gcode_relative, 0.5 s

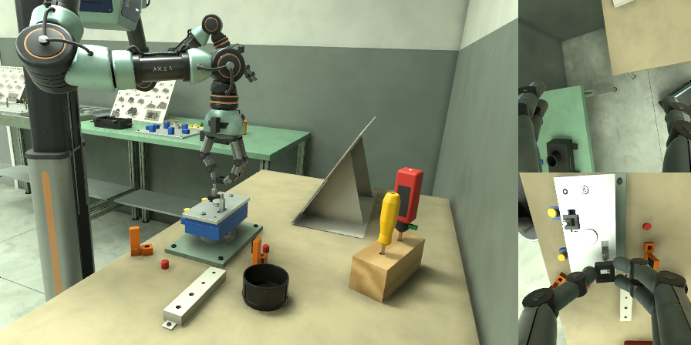R 373 -389 177, -1 0 -100, 87 -50 -1, 18, tips 0 -17 145, 12 17 147, -12 18 146. L 464 263 338, 47 0 -88, -63 -70 -33, 126, tips 0 76 145, 12 -74 147, -12 -74 147. Base. Camera 341 -1181 418, 14 95 -28, 99 -13 5

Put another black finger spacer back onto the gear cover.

T1 G91 G1 X0.4 Y0.8 Z-20.9 A-0.5 B-2.2 C-1.7 S3.1
